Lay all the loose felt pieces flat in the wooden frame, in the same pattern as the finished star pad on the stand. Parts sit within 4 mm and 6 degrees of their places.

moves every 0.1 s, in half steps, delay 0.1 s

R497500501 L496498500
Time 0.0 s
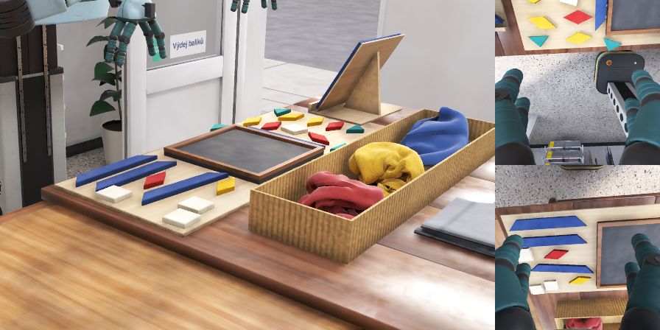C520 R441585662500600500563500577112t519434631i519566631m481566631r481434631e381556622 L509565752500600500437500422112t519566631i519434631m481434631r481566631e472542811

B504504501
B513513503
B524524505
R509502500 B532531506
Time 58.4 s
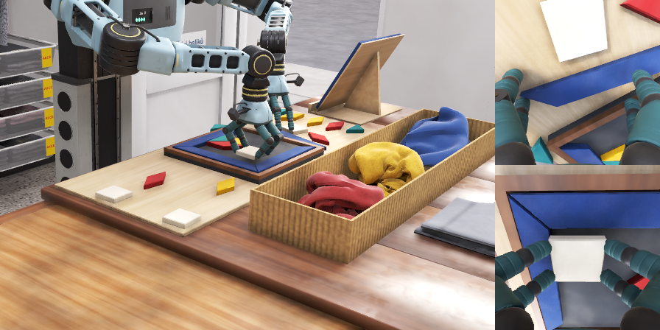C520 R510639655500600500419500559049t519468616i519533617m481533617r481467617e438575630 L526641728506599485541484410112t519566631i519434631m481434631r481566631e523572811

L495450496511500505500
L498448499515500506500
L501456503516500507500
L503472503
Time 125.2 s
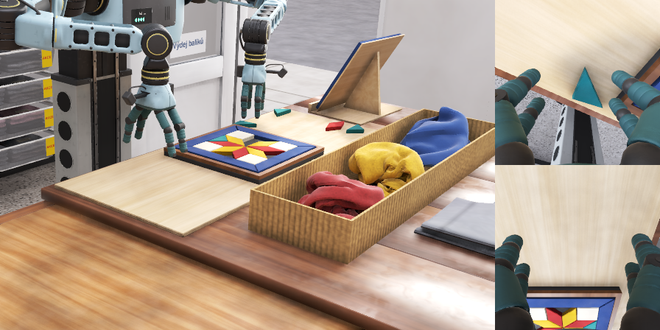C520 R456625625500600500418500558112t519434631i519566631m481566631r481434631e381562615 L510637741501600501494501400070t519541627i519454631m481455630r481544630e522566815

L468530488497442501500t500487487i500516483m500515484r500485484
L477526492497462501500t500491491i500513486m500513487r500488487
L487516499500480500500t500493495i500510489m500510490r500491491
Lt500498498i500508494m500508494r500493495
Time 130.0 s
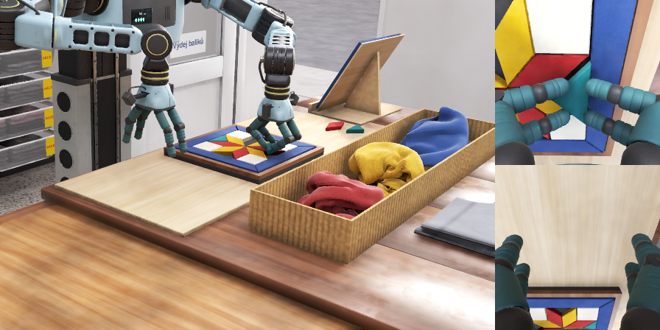C520 R456625625500600500418500558112t519434631i519566631m481566631r481434631e381562615 L523640665500600501581500442013t519514609i519485609m481485609r481514609e521578742

hold
hold
L501504503498500499500
L501510503497500497500
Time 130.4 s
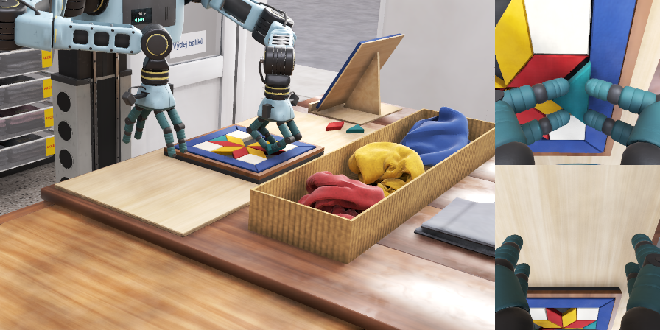C520 R456625625500600500418500558112t519434631i519566631m481566631r481434631e381562615 L524640665500600500581500442013t519514609i519485609m481485609r481514609e521578742

L501516503
L498516504
L498514504
L498510504
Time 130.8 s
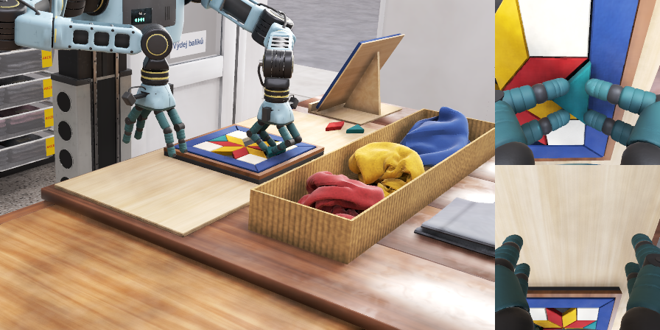C520 R456625625500600500418500558112t519434631i519566631m481566631r481434631e381562615 L524642665502600499581498442013t519514609i519485609m481485609r481514609e521579742

hold
hold
hold
hold
hold
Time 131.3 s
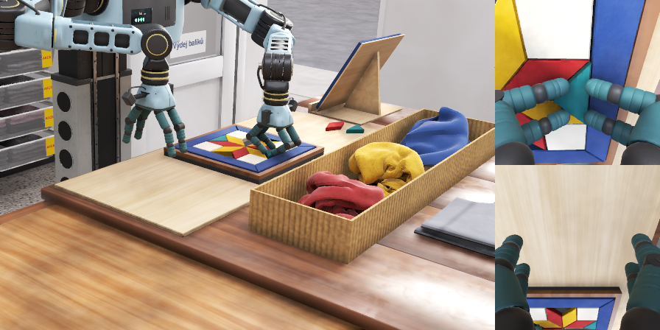C520 R456625625500600500418500558112t519434631i519566631m481566631r481434631e381562615 L524644665502600499581498442013t519514609i519485609m481485609r481514609e521580742

L501498503r500494497
L500498504
hold
L500498504
hold
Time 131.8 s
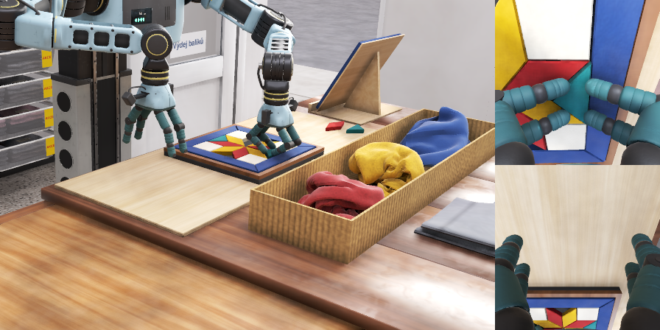C520 R456625625500600500418500558112t519434631i519566631m481566631r481434631e381562615 L524644666502600499581498442013t519514609i519485609m481485609r481514609e521580742

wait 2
Lt500498499i500505497m500504497r500496498
Lt500499500i500500501m500499500r500500499
Lt500502500i500498500m500498500r500502500
Lt500505500i500495500m500495500r500505500
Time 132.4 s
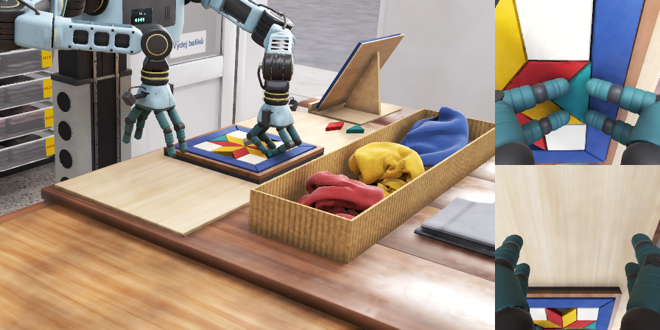C520 R456625625500600500418500558112t519434631i519566631m481566631r481434631e381562615 L524644666502600499581498442013t519514609i519485609m481484609r481514609e521580743

Lt500508500i500493499m500493500r500508500
Li500494500
Lr500504500
hold
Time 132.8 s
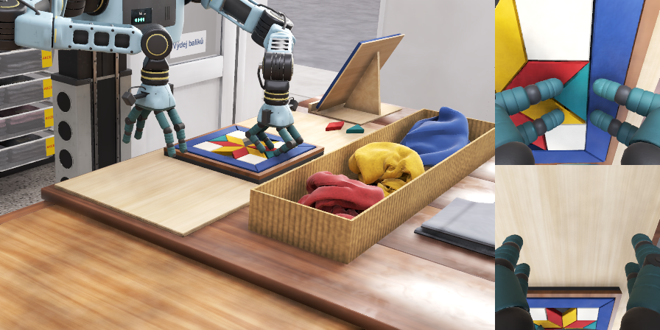C520 R456625625500600500418500558112t519434631i519566631m481566631r481434631e381562615 L524644666502600499581498442026t519522609i519479609m481478609r481521609e521580743

L499494502
L499486502
L503478508
L512472518
L527470538
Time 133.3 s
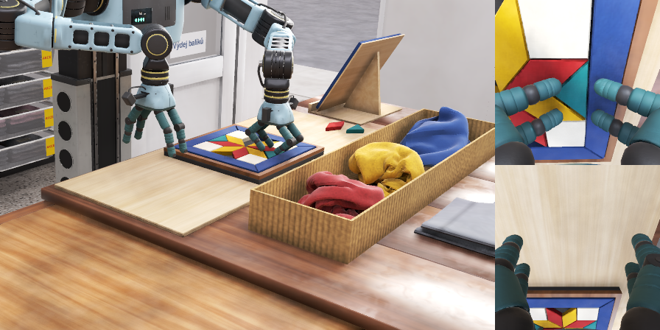C520 R456625625500600500418500558112t519434631i519566631m481566631r481434631e381562615 L524642666502600499581498442028t519522609i519478609m481477609r481522609e521579743

L547472562
L569478587502498501500
L587484610
L599488624
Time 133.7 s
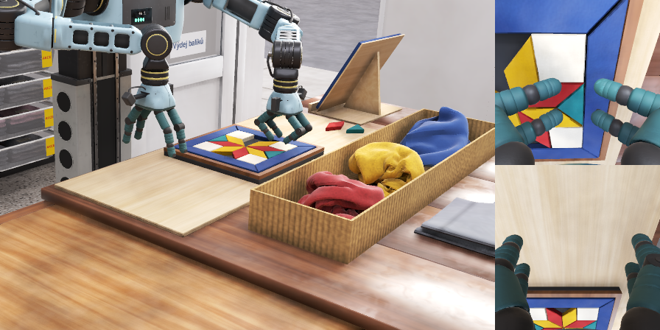C520 R456625625500600500418500558112t519434631i519566631m481566631r481434631e381562615 L531637674502600499581498442028t519522609i519478609m481477609r481522609e527577752

L603490633501498503500
L607492634
L606498636501496503500
L607502634
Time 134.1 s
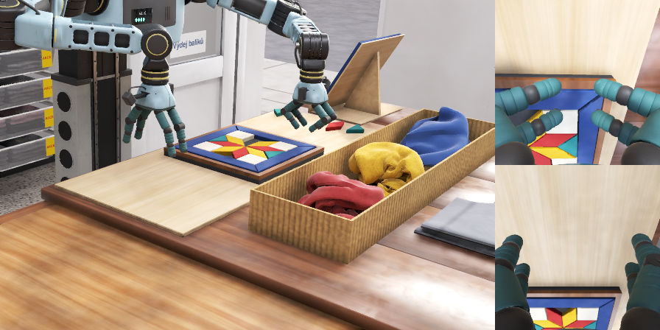C520 R456625625500600500418500558112t519434631i519566631m481566631r481434631e381562615 L549635696501600499582499443028t519522609i519478609m481477609r481522609e532575771

L605506633502496501500
L606508632
L602510630
L594514620503498499500
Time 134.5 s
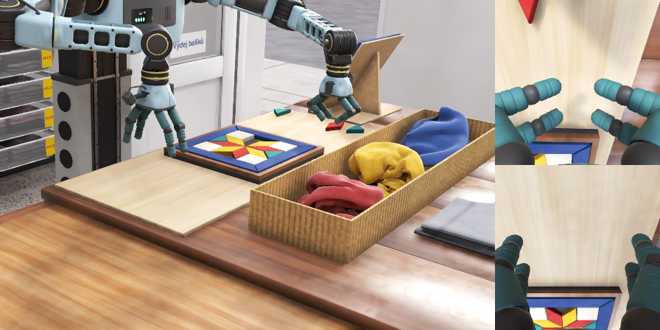C520 R456625625500600500418500558112t519434631i519566631m481566631r481434631e381562615 L567636719500600499583500444028t519522609i519478609m481477609r481522609e532572787

L579516604
L561520579
L541524555501498498500
L525524533
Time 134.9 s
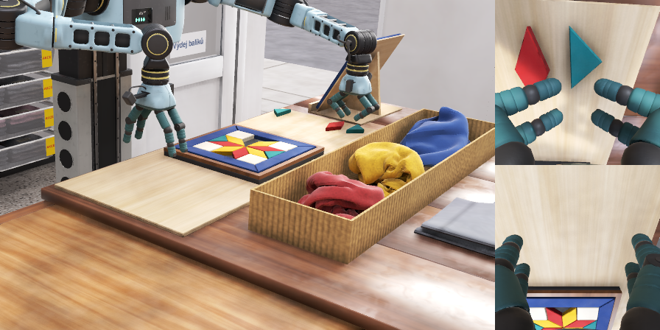C520 R456625625500600500418500558112t519434631i519566631m481566631r481434631e381562615 L582639737500600500583500445028t519522609i519478609m481477609r481522609e531571793

hold
hold
hold
hold
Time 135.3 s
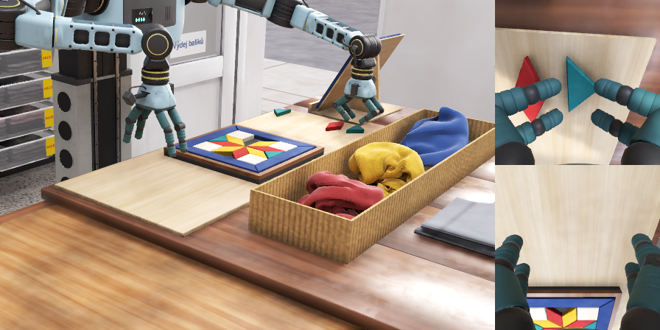C520 R456625625500600500418500558112t519434631i519566631m481566631r481434631e381562615 L585642741500600500584500446028t519522609i519478609m481477609r481522609e531572794

hold
hold
L496498498
hold
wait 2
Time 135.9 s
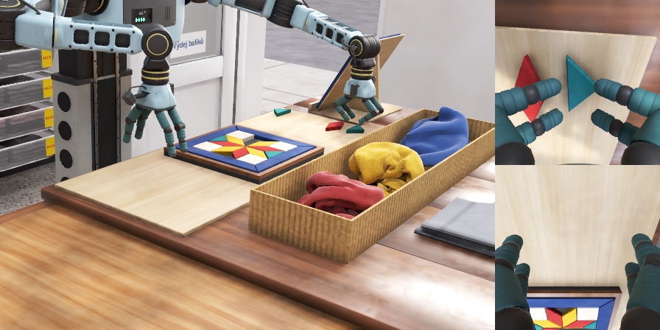C520 R456625625500600500418500558112t519434631i519566631m481566631r481434631e381562615 L585642741500600500584500446028t519522609i519478609m481477609r481522609e531572794

hold
L497514501
L497530501
L497534501
L499526502
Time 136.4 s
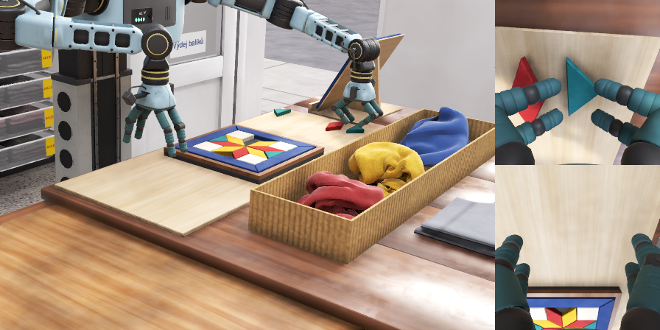C520 R456625625500600500418500558112t519434631i519566631m481566631r481434631e381562615 L585646741500600500584500446028t519522609i519478609m481477609r481522609e531573793

hold
hold
hold
hold
Lt500495500i500505500m500505500r500495500
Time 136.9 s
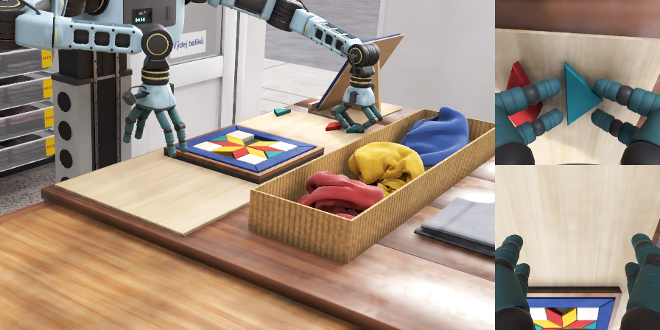C520 R456625625500600500418500558112t519434631i519566631m481566631r481434631e381562615 L585648741500600500584500446028t519522609i519478609m481477609r481522609e531574792

hold
Lt500495500i500505500m500505500
Lt500495500i500505500m500505500r500495500
Lt500495500i500505500m500505500r500495500
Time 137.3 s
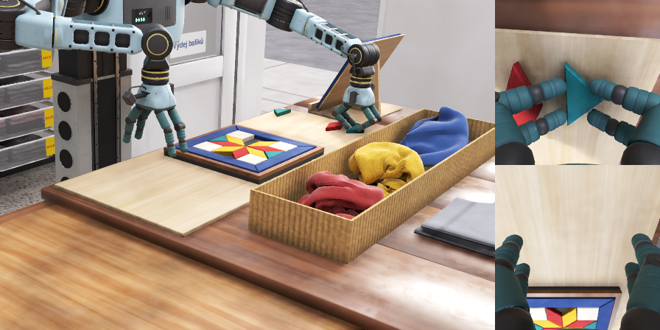C520 R456625625500600500418500558112t519434631i519566631m481566631r481434631e381562615 L585648741500600500584500446018t519517609i519483609m481482609r481518609e531574792

Lt500495500i500505500m500505500r500495500
Lt500500499i500501500m500501500r500499500
Lt500498498i500504497m500504497r500497497
Lt500496496i500507495m500507495r500493495
Lt500494496i500508494m500508494r500492494
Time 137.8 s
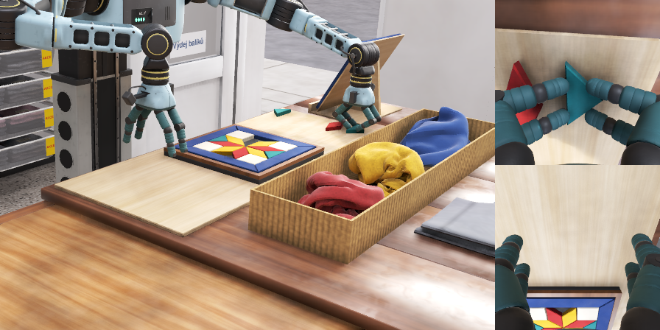C520 R456625625500600500418500558112t519434631i519566631m481566631r481434631e381562615 L585648741500600500584500446013t519515609i519485609m481485609r481516609e531574792

L498498499m500507495
L498494499
L498488499
L497478501m500506496
L492468499500504500500
